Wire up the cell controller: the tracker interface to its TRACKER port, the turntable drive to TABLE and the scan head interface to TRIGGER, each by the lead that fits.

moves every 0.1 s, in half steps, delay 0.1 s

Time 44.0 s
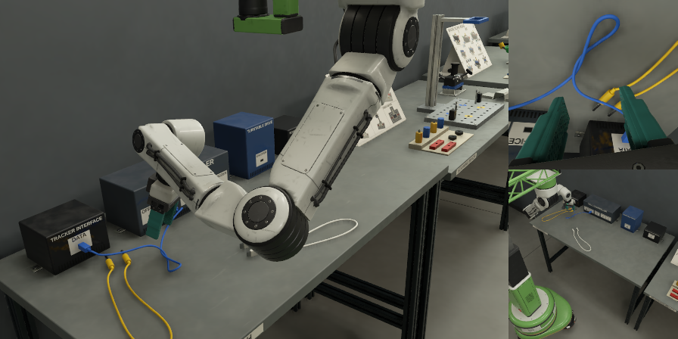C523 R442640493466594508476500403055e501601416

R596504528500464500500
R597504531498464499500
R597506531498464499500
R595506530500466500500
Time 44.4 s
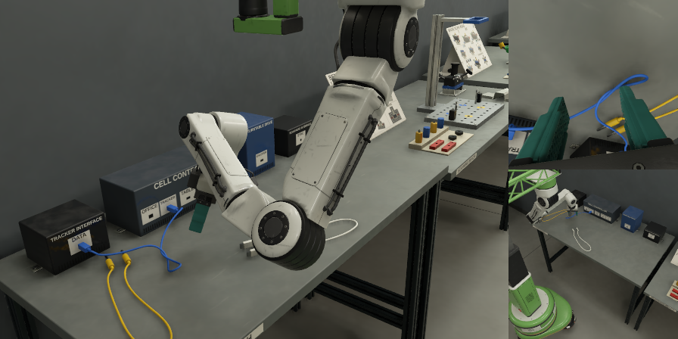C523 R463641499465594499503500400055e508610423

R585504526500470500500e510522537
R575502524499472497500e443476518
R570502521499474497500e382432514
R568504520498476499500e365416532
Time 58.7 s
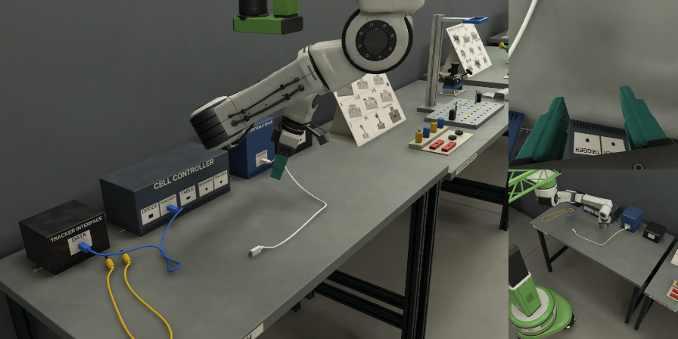C523 R505640557465594502495501400055e472580492

R481506388498452499500e460454451
R481506388498452499500e467466441
R481504388498452499500e479492422
R482504387498452499500e489512405
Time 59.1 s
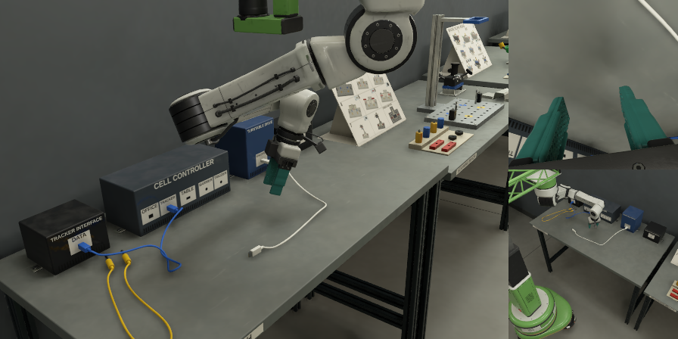C523 R501641533467594490530501405055e465574479

R483504389500452500500e497516398
R484504392499454502500e502514397
R486504403497460501500e508512403
R489504417498466499500e510506414
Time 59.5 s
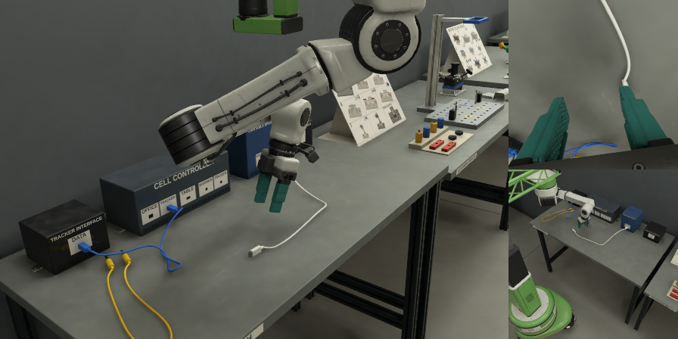C523 R498642511472594480559501419055e465577456

R493502441500474500500e508500436
R494502461500484500500
R497500482498492499500
hold
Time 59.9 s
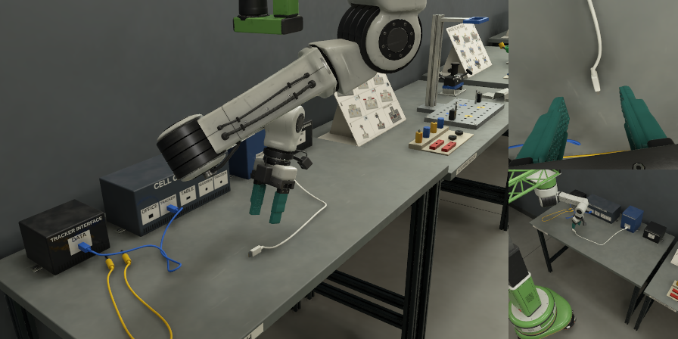C523 R496642501475594476570500428055e466577446

hold
hold
R498504499498500499462
R494508498496500495500
R491512496491500492500
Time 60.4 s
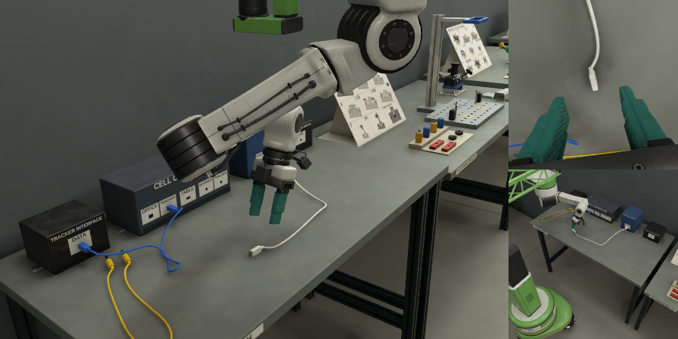C523 R496643501476594475570499428055e467577446

R488516492487500487500
R487520491483500482500
R484522492481498481500e498500511
R484524492480500480500e490488522
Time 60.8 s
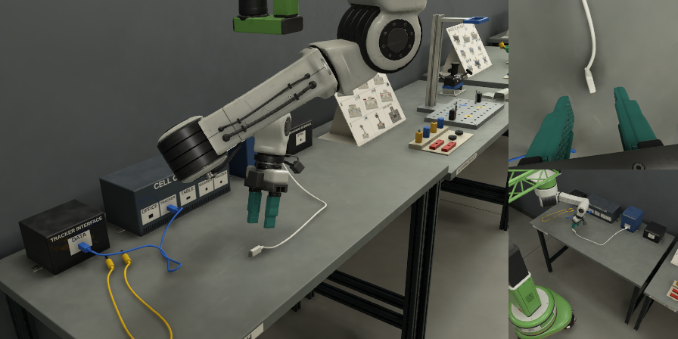C523 R493647500486593465569483430036e466577447

R482526491480500480500e486480529
R484526492482500484500e491490525
R487526494487500487500e499504516
R492524495490500489500
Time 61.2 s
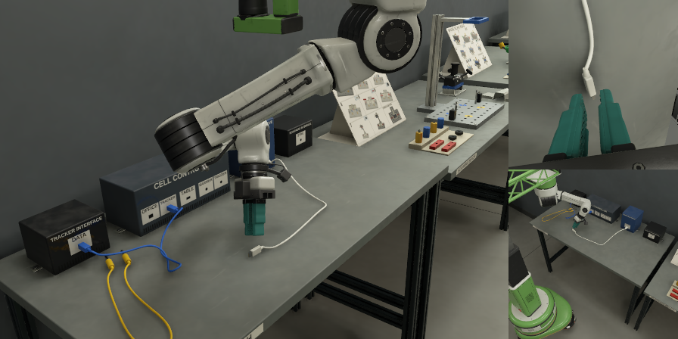C523 R490653498498588452566465433017e465576452

R495520497494500494500
R498516499497500498500
R500512500
R500512500
